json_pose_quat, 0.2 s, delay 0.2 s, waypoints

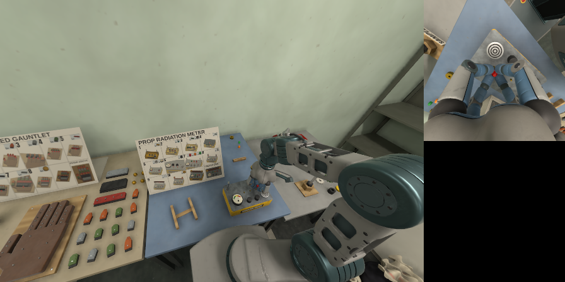R 306 -161 109, 0 0 -100, 7 100 0, 11, tips 0 -14 156, 15 0 157, 0 15 157, -15 0 157. Base. Camera 20 142 724, 71 -19 -68, -25 -97 0
{"arm": {"position": [0.306, -0.161, 0.109], "rotation": [0.002, -0.036, -0.999, 0.001], "gripper": 0.011, "thumb": [0.000, -0.014, 0.156], "index": [0.015, 0.000, 0.157], "middle": [0.000, 0.015, 0.157], "ring": [-0.015, 0.000, 0.157]}, "base": [0.000, 0.000, 0.000]}

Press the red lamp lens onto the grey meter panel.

{"arm": {"position": [0.309, -0.160, 0.096], "gripper": 0.000, "thumb": [0.000, -0.009, 0.154], "index": [0.006, 0.000, 0.152], "middle": [0.000, 0.007, 0.153], "ring": [-0.006, 0.000, 0.152]}}
